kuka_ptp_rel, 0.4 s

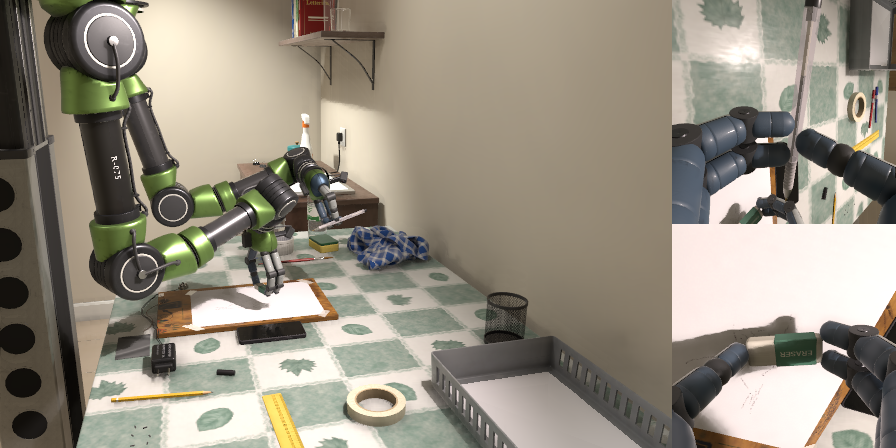R joints -29 -3 112 -139 99 -75, 369 24 66, 3 3 -100, 41 -91 -1, 51, tips 0 -34 146, 12 34 147, -12 34 146. L joints 5 8 102 82 -91 94, 554 56 190, 26 -65 -71, -13 -76 64, 1, tips 0 16 129, 12 -2 130, -12 -2 130. Torso joints 597. Camera 201 -1233 552, 25 93 -26, 97 -26 0

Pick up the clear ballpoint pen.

R: PTP_REL {A1 -3.76, A2 1.22, A3 -5.93, A4 -0.65, A5 -2.21, A6 -2.18}
R: GRIP(36.0)
L: PTP_REL {A1 -2.51, A2 9.24, A3 -14.19, A4 5.05, A5 -3.18, A6 -11.94}
L: GRIP(0.0)
